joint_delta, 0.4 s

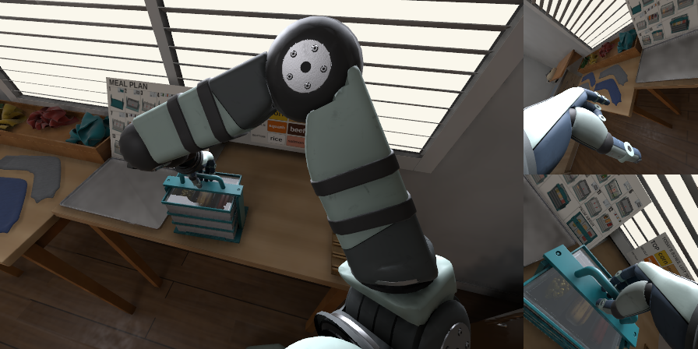R joints 142 3 44 100 66 -19 35, 519 -127 182, -4 4 -100, 72 -69 -6, 12, tips 12 28 104, 18 52 106, 3 51 106, -10 52 102. L joints 158 37 37 93 59 -20 -35, 542 297 311, -1 1 -100, -100 -10 1, 58, tips 13 9 103, 13 -87 104, 5 -36 62, -8 -34 55. Torso joints 719. Base. Head -34 46. Camera 121 -44 594, 58 -39 -72, -56 -83 0

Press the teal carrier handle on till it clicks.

R551505517459540436433518t500492500i500507499m500508500r500508500 L502501500501501500500501t500500500i500500500m500500500r500500500 B500500500
